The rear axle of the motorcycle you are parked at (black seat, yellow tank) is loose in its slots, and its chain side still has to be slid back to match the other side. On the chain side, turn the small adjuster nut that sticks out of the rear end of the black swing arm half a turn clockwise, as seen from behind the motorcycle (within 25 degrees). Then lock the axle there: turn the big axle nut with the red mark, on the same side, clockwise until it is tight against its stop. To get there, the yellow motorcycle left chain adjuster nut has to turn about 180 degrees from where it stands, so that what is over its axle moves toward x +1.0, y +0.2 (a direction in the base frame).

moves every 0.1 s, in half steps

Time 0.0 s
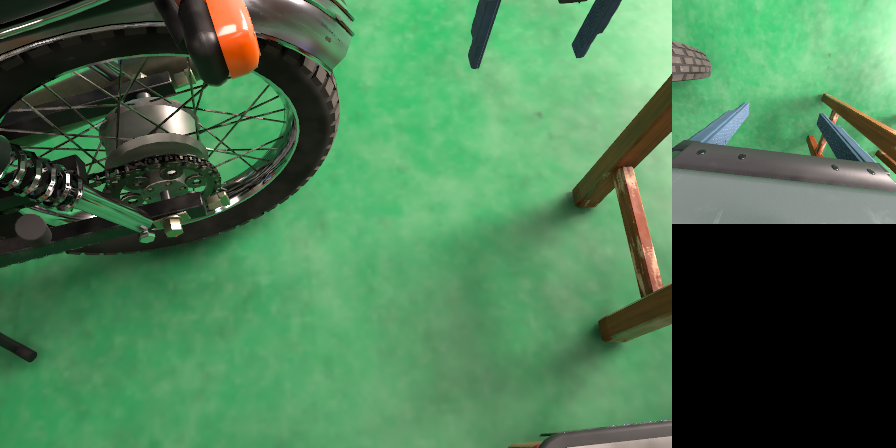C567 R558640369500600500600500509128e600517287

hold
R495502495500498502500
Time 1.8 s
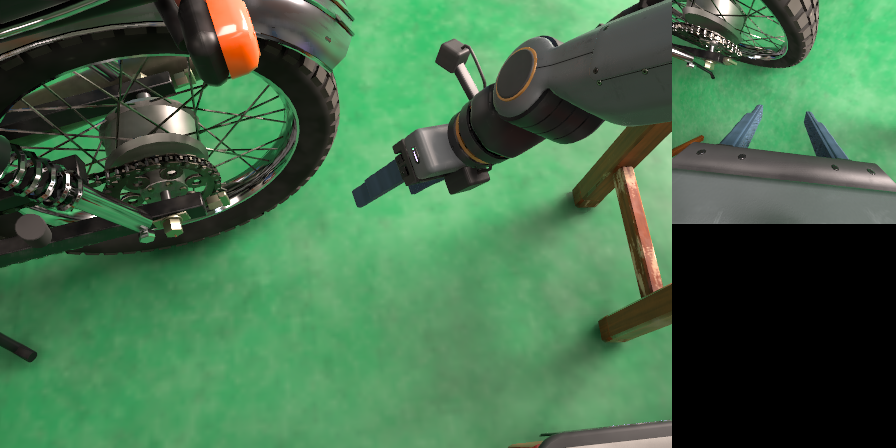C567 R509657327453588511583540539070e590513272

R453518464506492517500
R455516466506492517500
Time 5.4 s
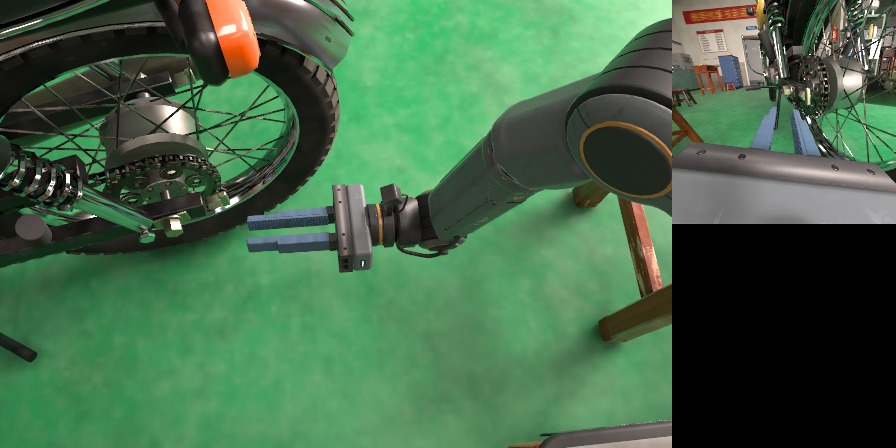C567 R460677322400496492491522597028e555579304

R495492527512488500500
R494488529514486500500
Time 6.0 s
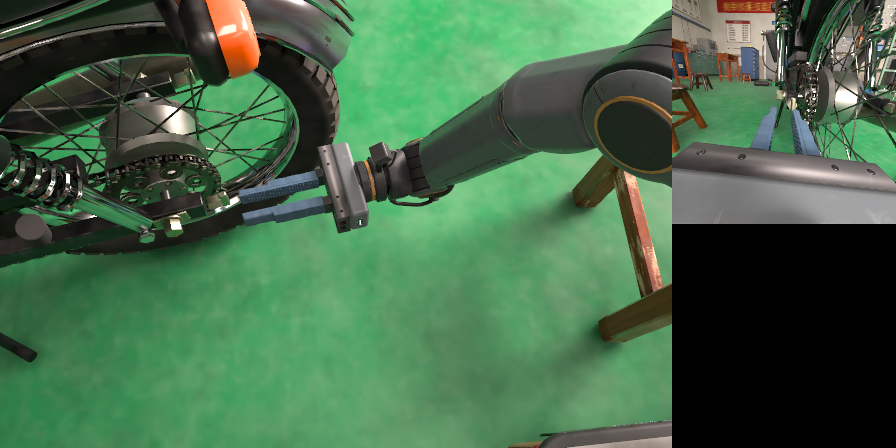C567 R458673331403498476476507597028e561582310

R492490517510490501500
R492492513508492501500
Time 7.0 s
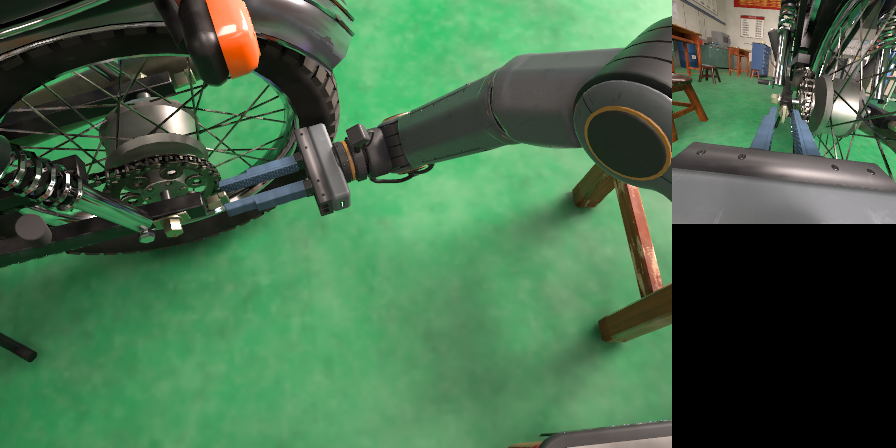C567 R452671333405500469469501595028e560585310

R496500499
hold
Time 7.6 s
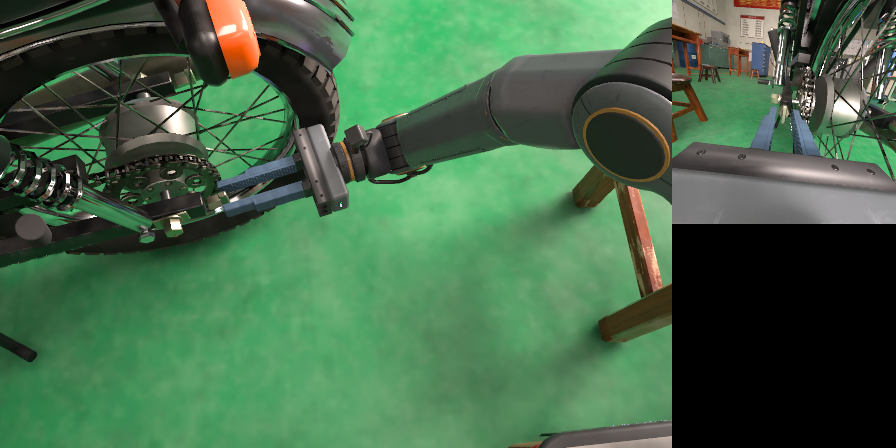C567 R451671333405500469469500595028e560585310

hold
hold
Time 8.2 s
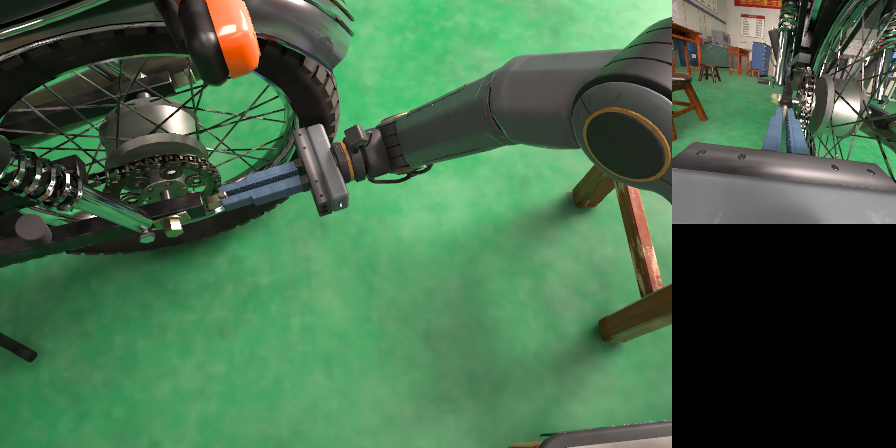C567 R451671333405500469469500595008e560585310

R500500500492500499500
R500500500483500494500
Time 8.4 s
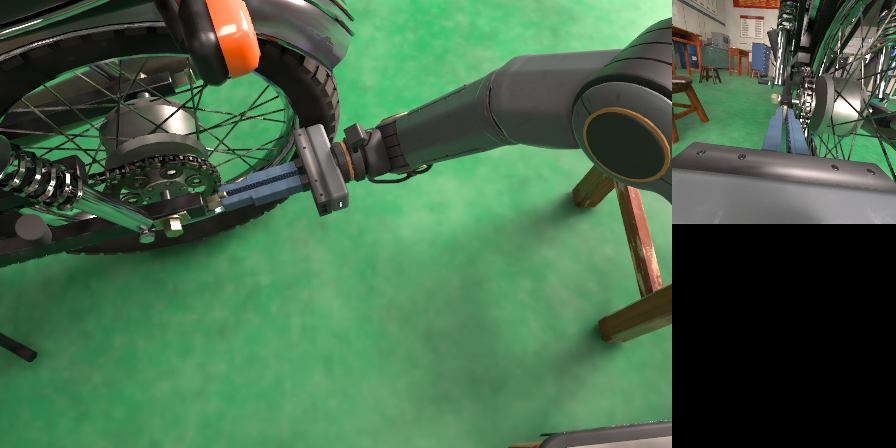C567 R451671333405500469469504595008e560585310

R500500500473500492500
R500500500464500489500
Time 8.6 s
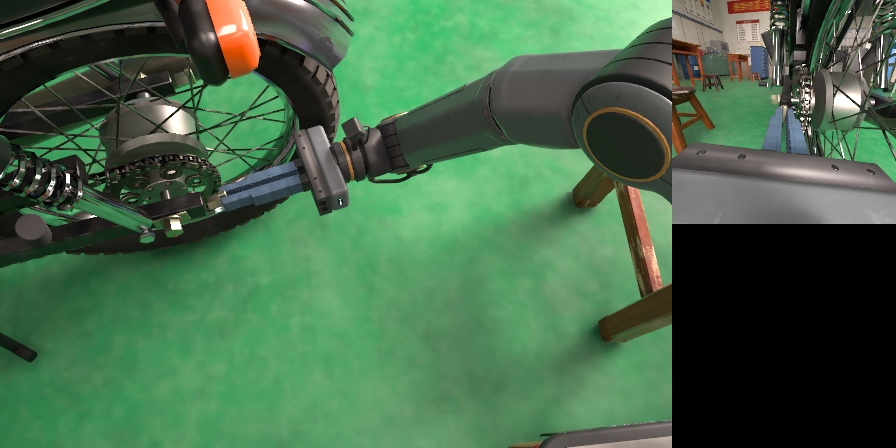C567 R451671333405500469469516594008e560585310

R500498500454500486500
R500498500447500483500
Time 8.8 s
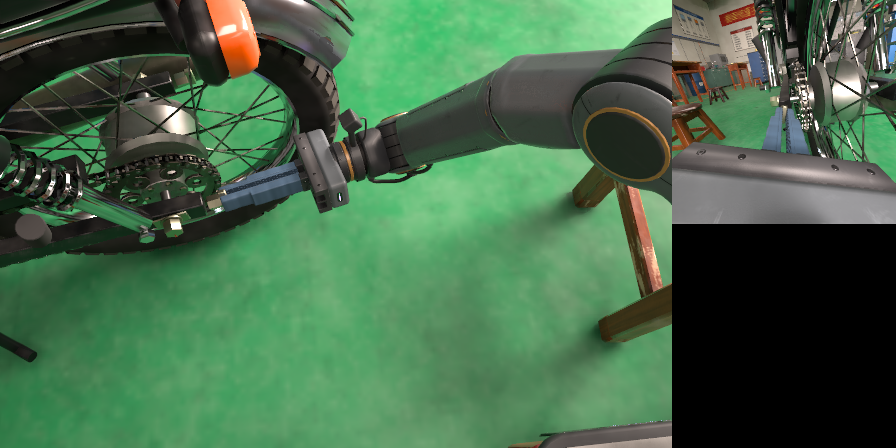C567 R451671333405500469471535589008e560585310

R500498500445500483500
R500498500445500483500
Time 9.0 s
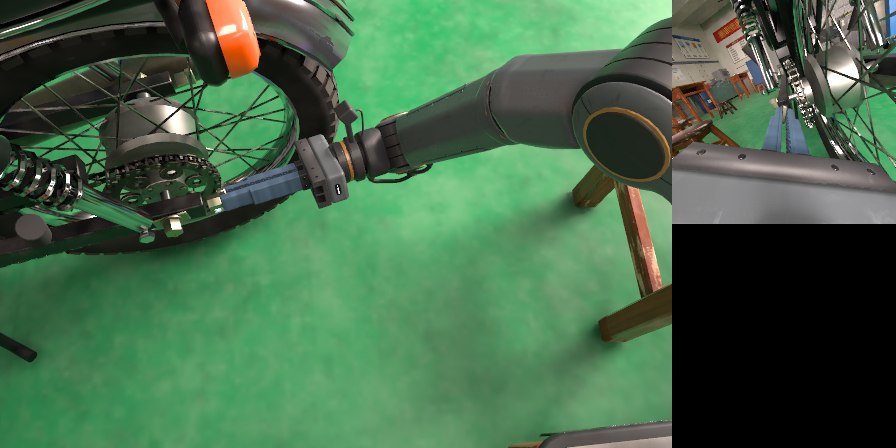C567 R451671333405500469474554580008e560585310

R500500500443500481500
R500500500443502481500
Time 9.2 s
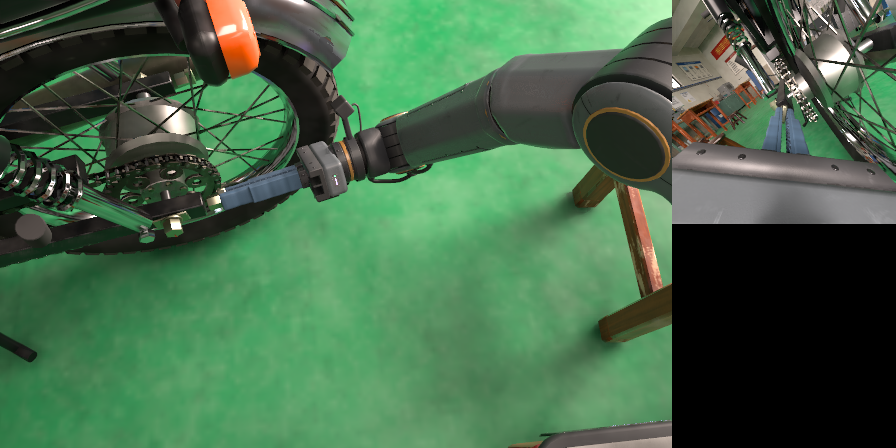C567 R451671333405500469478572566008e560585310

R500500502443502481500
R500500502443502481500
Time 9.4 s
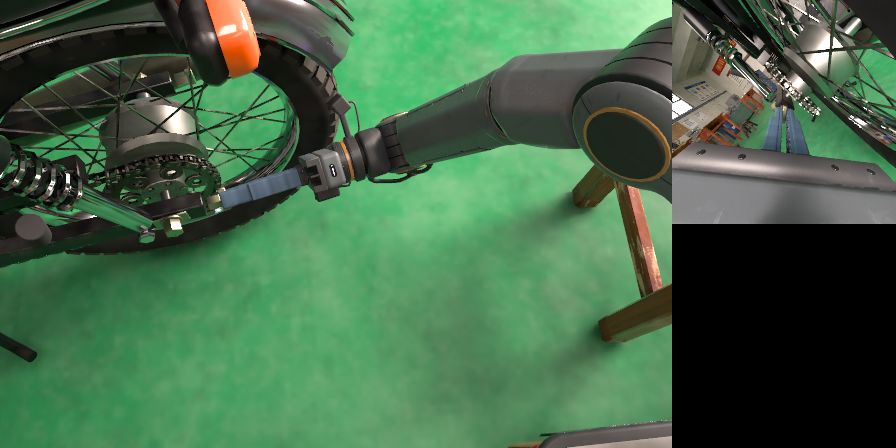C567 R451671333405501469484586549008e560585310

R500500502443502483500
R500500502443502483500
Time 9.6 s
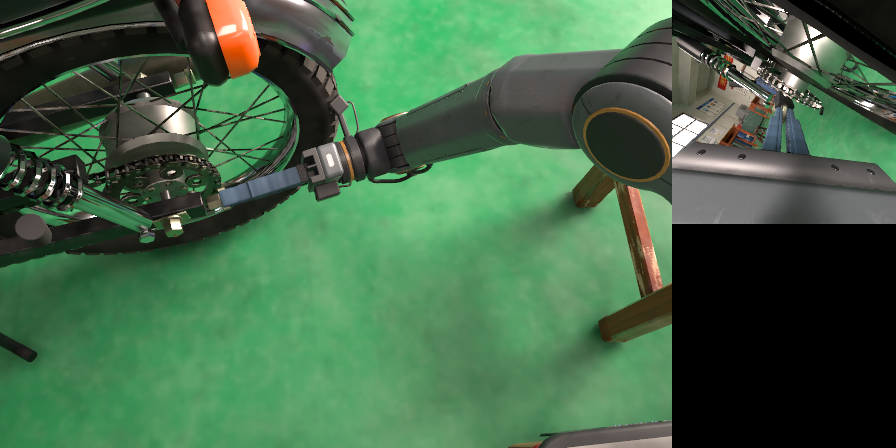C567 R451671333405500468490595530008e560585310

R500500502445502481500
R500500502443502481500
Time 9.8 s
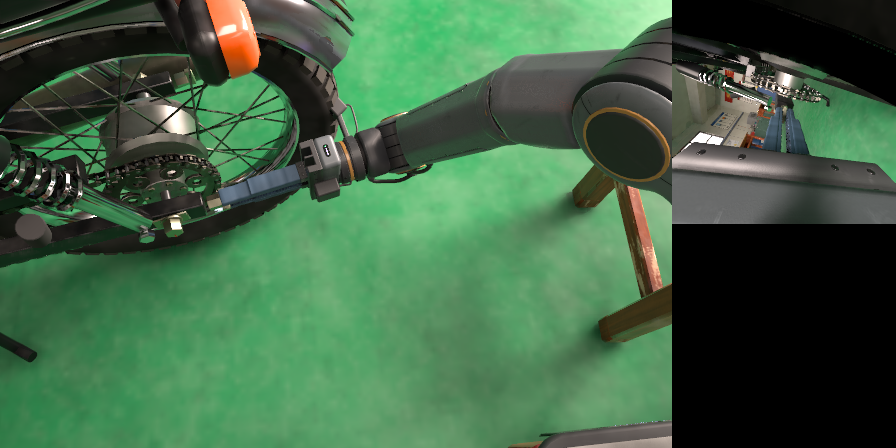C567 R451671333405500469497600509008e560585310

R500500502443502481500
R500502502443502481500
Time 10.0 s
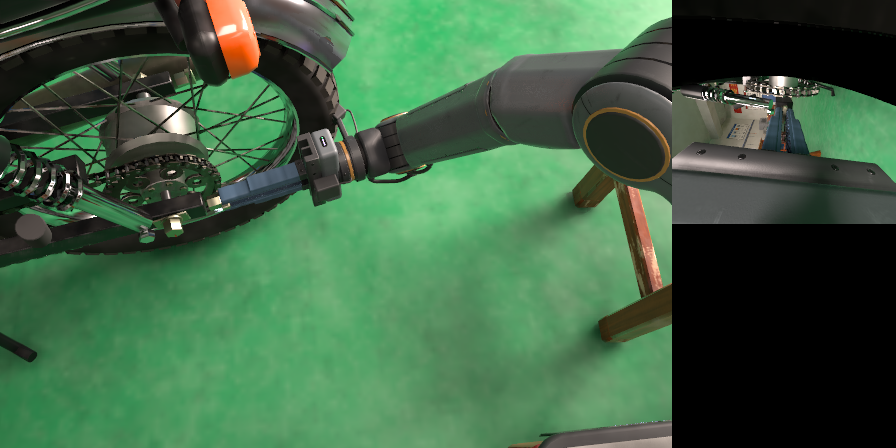C567 R451671333405500469504599488008e560585310

R500502502445502481500
R500502502445500481500
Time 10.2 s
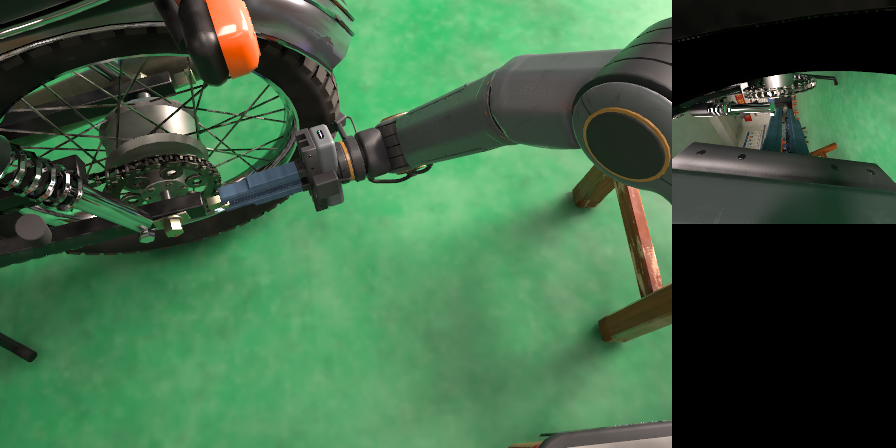C567 R451671333405500468511594468008e560585310

R500502502443500481500
R500502502443502481500
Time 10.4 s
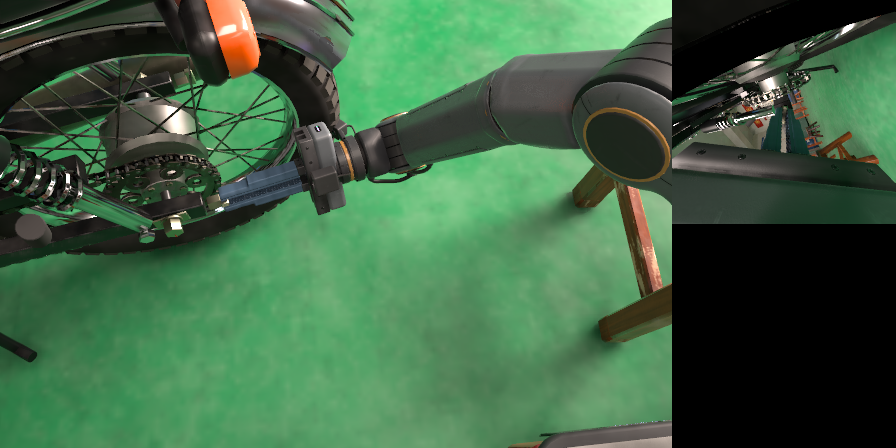C567 R451671333405500468517584448008e560585310

R500502502443502481500
R500502502443500481500
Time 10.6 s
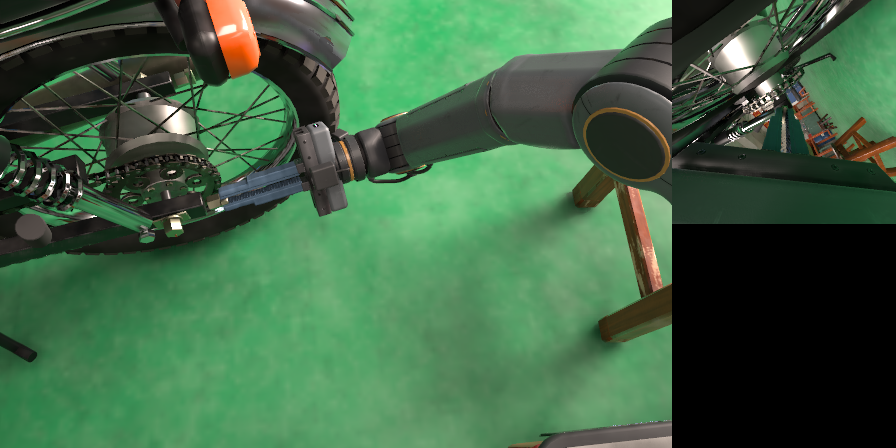C567 R451671333405500469523570432008e560585310

R500502502443500481500
R500502502445500481500
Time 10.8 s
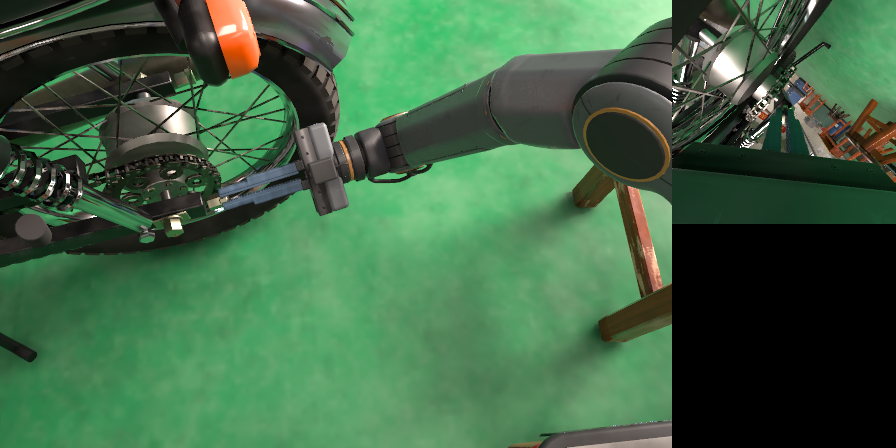C567 R451671333405500468527552419008e560585310

R500502502445500481500
R500502500445500481500
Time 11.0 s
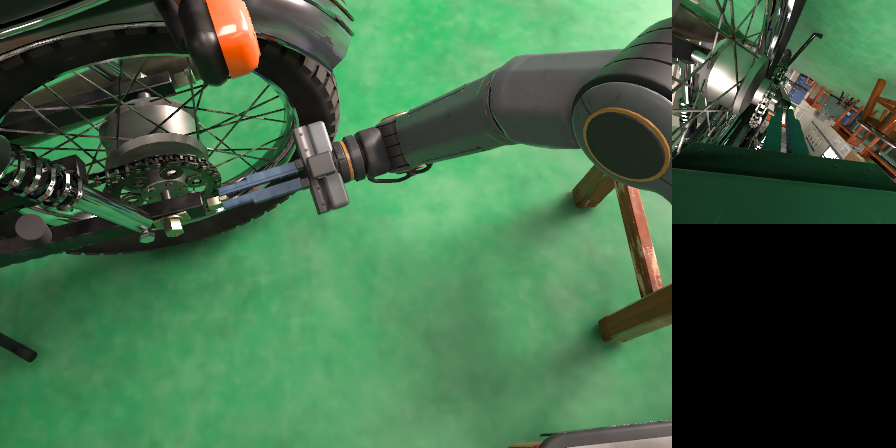C567 R451671333405500468530532410008e560585310

R500504500452502484500
R500504500460502487500
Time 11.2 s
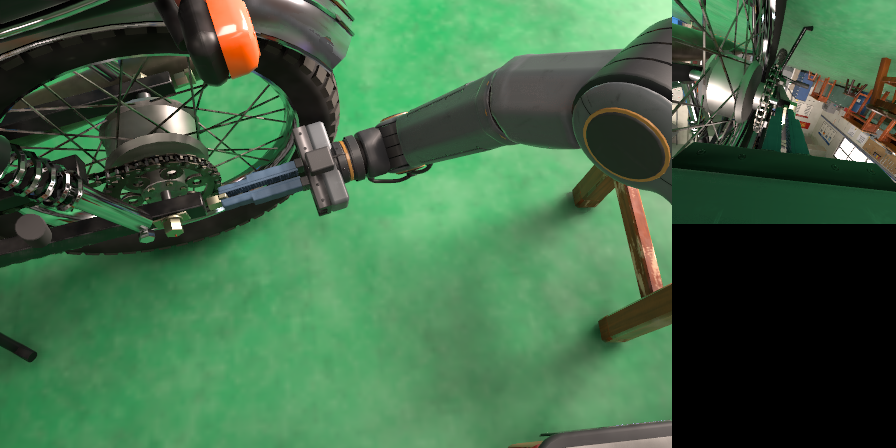C567 R451671333405500469531514406008e560585310

R500504500470500490500
R500504500479500493500
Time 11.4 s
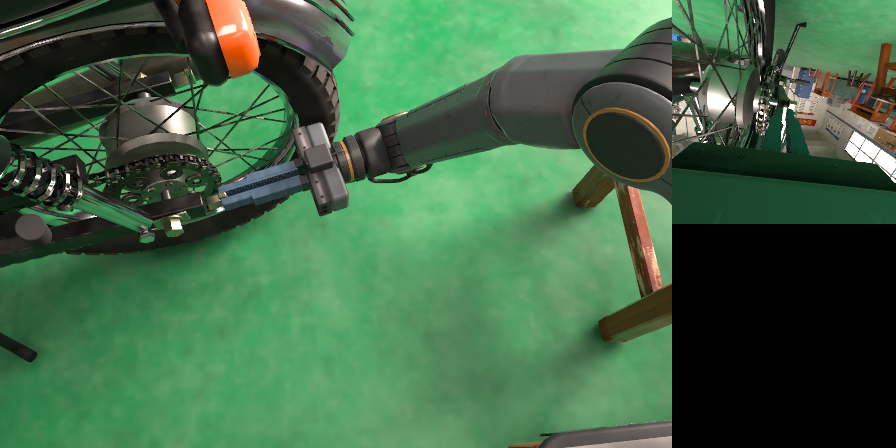C567 R451671333405500469531504405008e560585310

R500504500487500496500
hold
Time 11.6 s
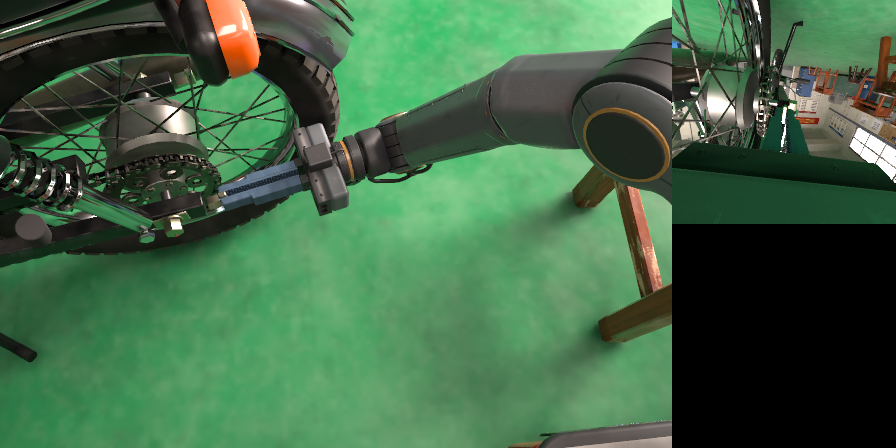C567 R451671333405500469531500405008e560585310

hold
R500500500
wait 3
R500500500500500500522
hold
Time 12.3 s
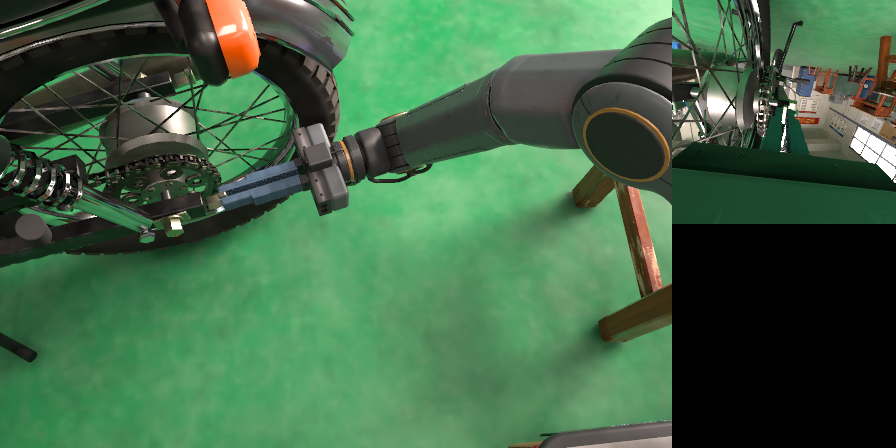C567 R451671333405500469531499405008e560585310

hold
hold
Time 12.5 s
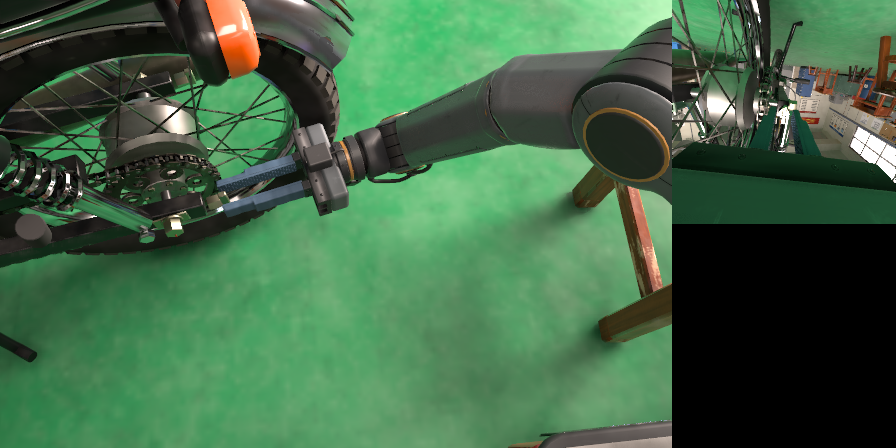C567 R451671333405500469531499405030e560585310

hold
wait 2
R515504504
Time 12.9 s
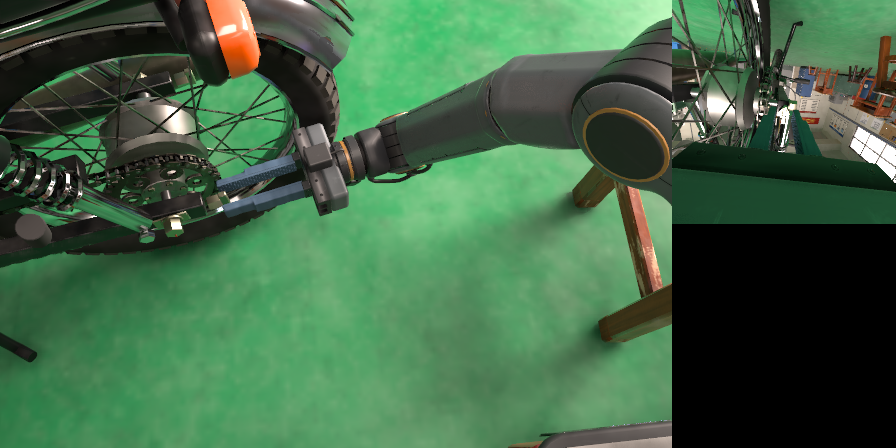C567 R451671333405500469531500405030e560585310

R534508510
R530508510
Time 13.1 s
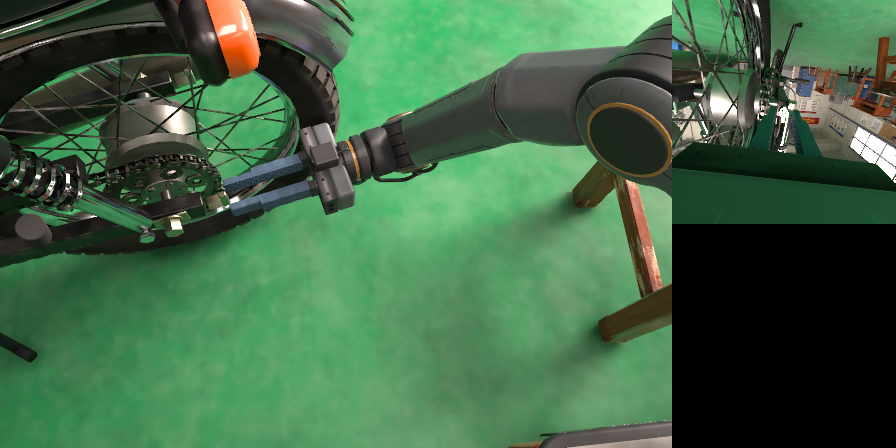C567 R455672334405500469531500405030e561585311

hold
hold
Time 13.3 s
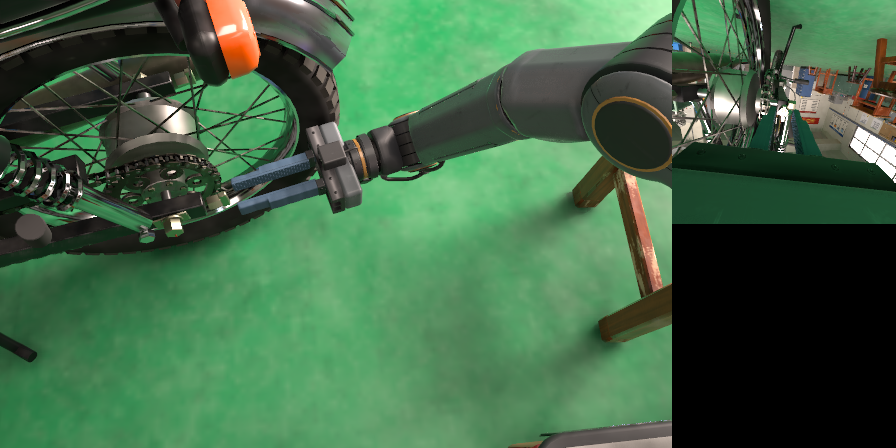C567 R456672335405500469531500405030e562585312

R500500500
R502500500502500500500
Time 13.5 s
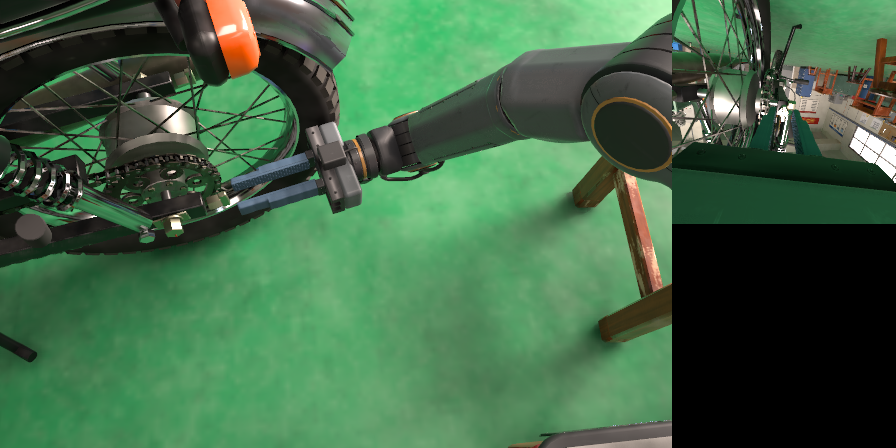C567 R456672335405500468532500405030e562585312

R502508500508500497500
R502518498513500492500
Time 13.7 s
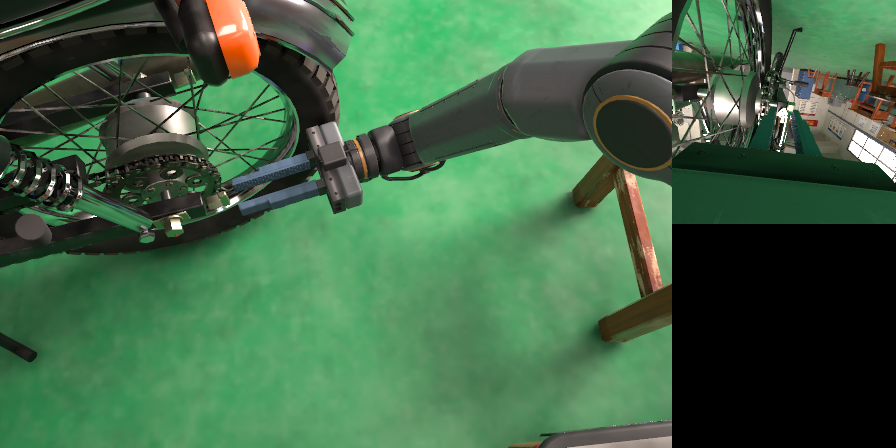C567 R456674335405502469531503405030e562585312

R503530494521500489500
R505538489528498486500
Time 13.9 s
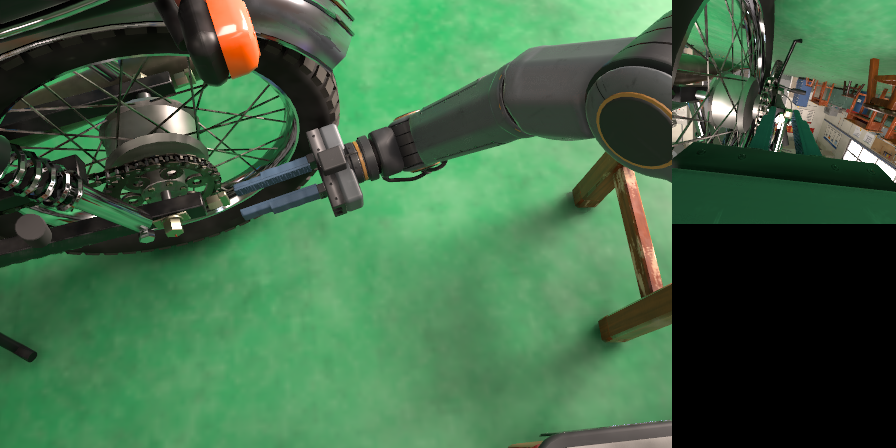C567 R457677334405509469532510406030e562583311

R505542489532496486500
R503540490534494485500
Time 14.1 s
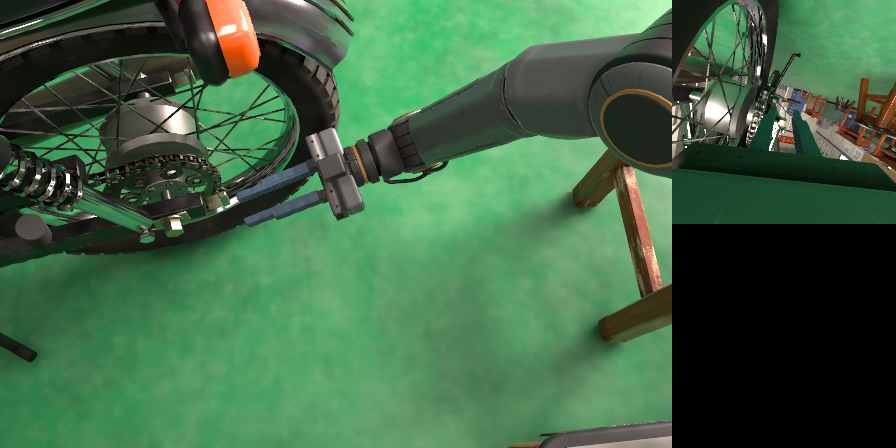C567 R457682333407518469534520408030e562581311

R502538488534492483500
R502532486534492485500
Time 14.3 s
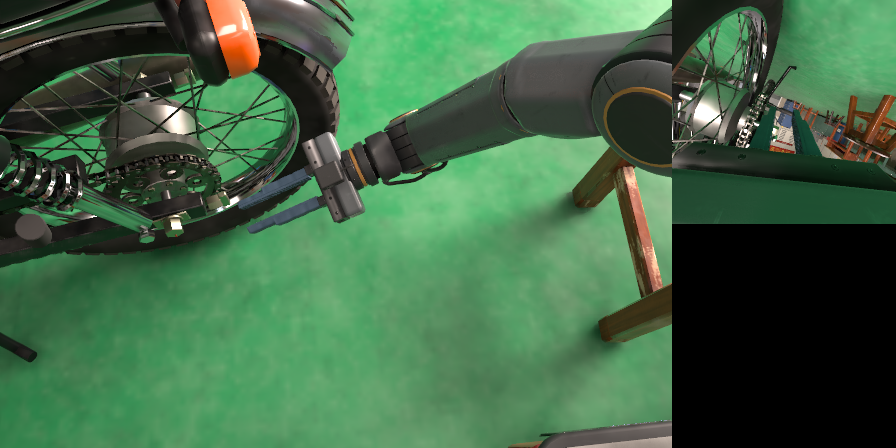C567 R458686331409527469538529412030e561579310

R502530488535490487500
R502530488533490488500
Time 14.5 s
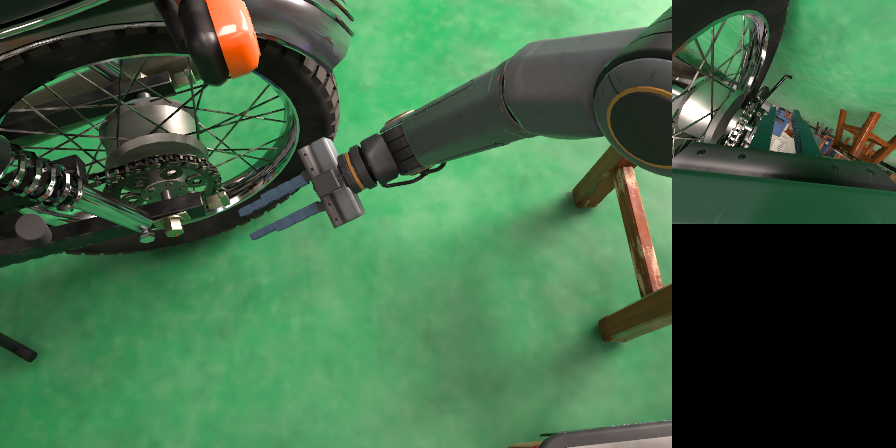C567 R458689330411535470543539418030e560577308

R500526488533490488500
R500524486533488488500
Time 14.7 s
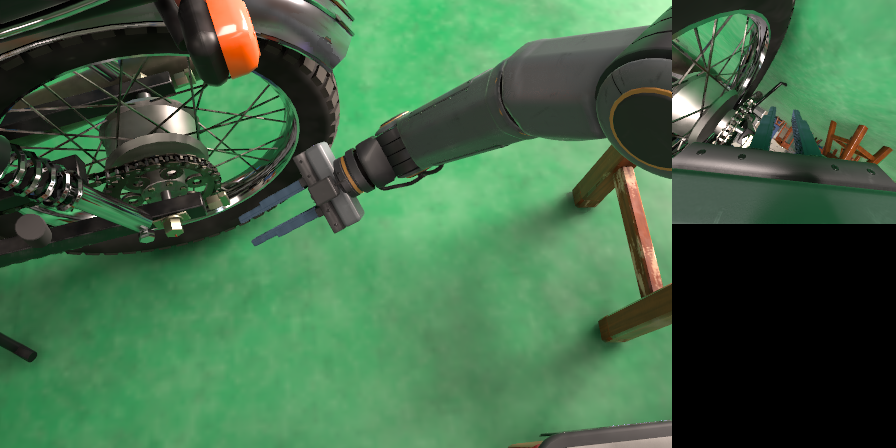C567 R458692328414542471548546425030e560575307

R500522486533486488500
R500520486533486488500
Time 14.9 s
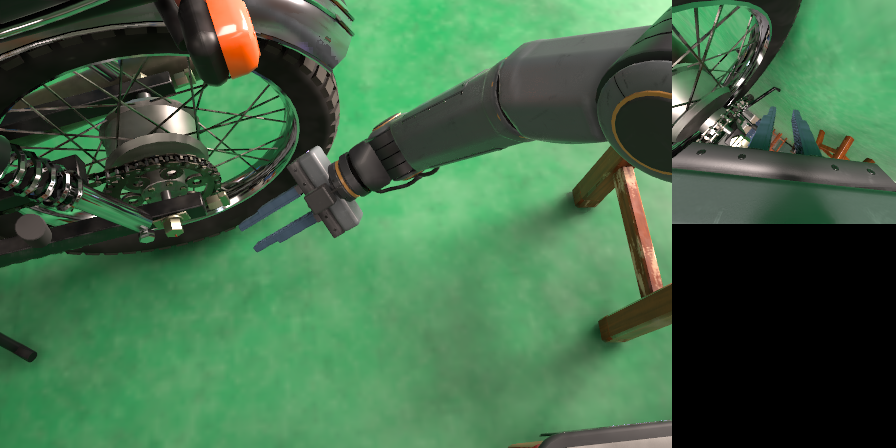C567 R458694327418550472554553434030e558573305

R498518486533486490500
R498518486533486490500
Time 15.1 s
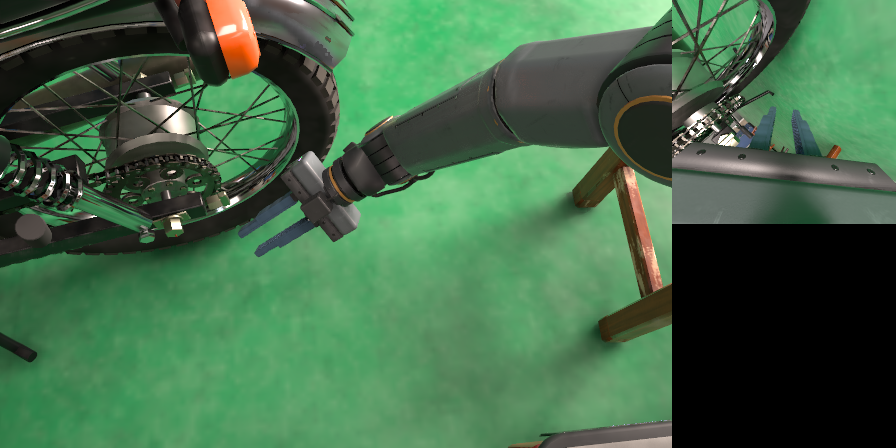C567 R458697325421556475559558444030e557570302

R498516486533486490500
R498512486533484490500
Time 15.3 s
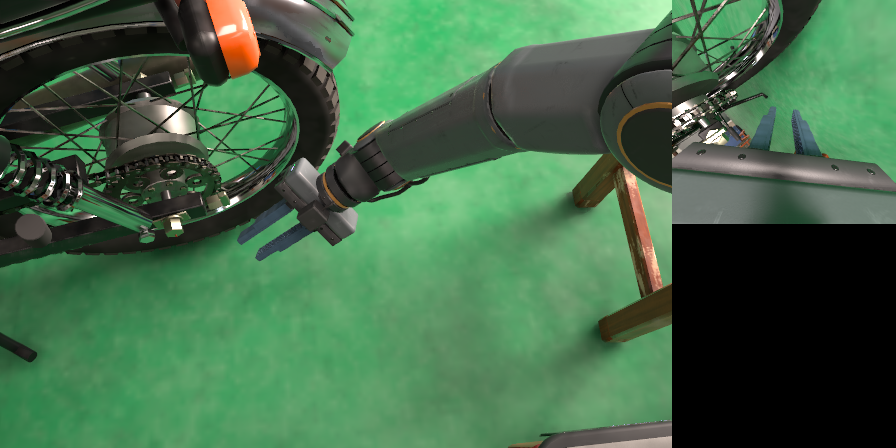C567 R457698324425562478564562455030e556568300

R498512484531484490500
R496508486531484490500
